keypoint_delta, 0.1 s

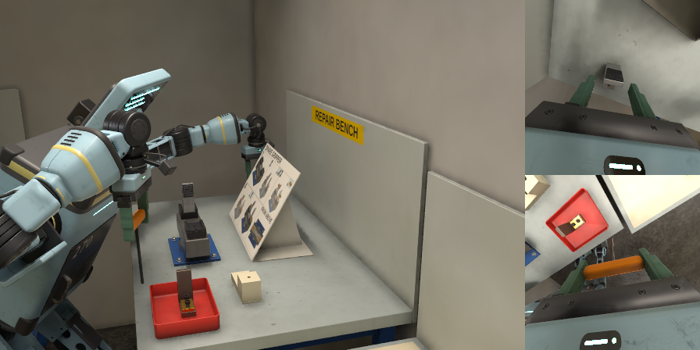R -271 404 1038, 0 100 1, -8 1 -100, 89. L -34 580 2020, 0 100 2, -89 0 -45, 60. Base. Camera 1546, -1 28 96, 100 2 0

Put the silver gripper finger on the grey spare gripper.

R500500500499500491501499510 L498531499502501499502500499 B500500500
